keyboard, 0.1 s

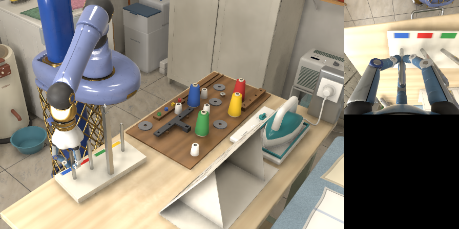R -282 824 847, 0 100 0, 97 0 26, 6, tips 0 -10 146, 9 6 146, -10 6 146. Base. Camera 916, 2 59 80, 100 -4 0

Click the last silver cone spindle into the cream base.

> r1 x6
